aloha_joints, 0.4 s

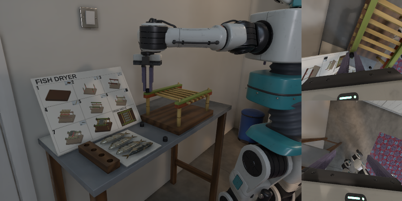R joints 101 67 -78 126 -73 105 -68, 340 -272 263, 0 0 -100, -77 -64 0, 128. L joints 71 92 -67 107 91 -93 -14, 355 494 167, 0 0 -100, -48 -88 0, 18. Torso joints 381. Base. Camera -554 732 412, 92 -25 -31, -27 -96 0
[1.232, 1.603, -1.176, 1.861, 1.595, -1.623, -0.241, 0.14, 1.763, 1.163, -1.357, 2.197, -1.272, 1.835, -1.185, 1.00, 0.381, 0.000, 0.000, 0.000]

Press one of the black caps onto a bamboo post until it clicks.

[1.225, 1.604, -1.181, 1.860, 1.592, -1.610, -0.243, 0.25, 1.763, 1.163, -1.357, 2.197, -1.272, 1.834, -1.185, 1.00, 0.381, 0.000, 0.000, 0.000]
